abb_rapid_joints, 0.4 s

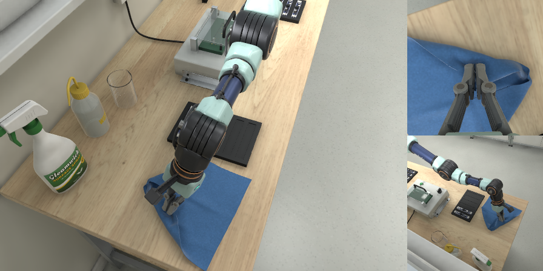R joints 28 56 40 -13 -77 16, 586 -370 36, 17 -34 -92, -69 -71 13, 2. Torso joints 288. Base. Camera 875 -313 703, -59 4 -81, 9 100 -1
MoveAbsJ [28.0,55.6,39.8,-13.2,-77.1,15.9], vmax, fine, tool0;
g_MoveTo 1.7;
Set_torso [287.8];
Set_base [0.0,0.0,0.0];

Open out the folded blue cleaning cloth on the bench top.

MoveAbsJ [28.0,55.4,40.9,-13.2,-78.2,15.6], vmax, fine, tool0;
g_MoveTo 0.0;
Set_base [0.1,0.2,0.0];
